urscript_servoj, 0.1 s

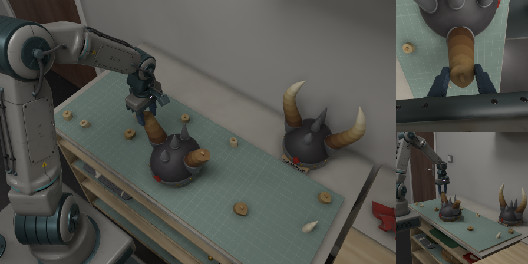R joints -36 20 -29 119 15 43 87, 474 84 203, 1 1 -100, -100 0 -1, 42. Torso joints 559. Base. Camera 9 -441 1042, 49 34 -80, 59 -80 2
servoj([-0.6260, 0.3565, -0.5069, 2.0766, 0.2654, 0.7573, 1.5266])
rq_move(158)
set_torso([0.559])
set_base([0.000, 0.000, 0.0000])

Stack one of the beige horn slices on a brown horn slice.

servoj([-0.6197, 0.3700, -0.5006, 2.0796, 0.2753, 0.7432, 1.5182])
rq_move(181)
set_base([0.000, 0.000, -0.0003])
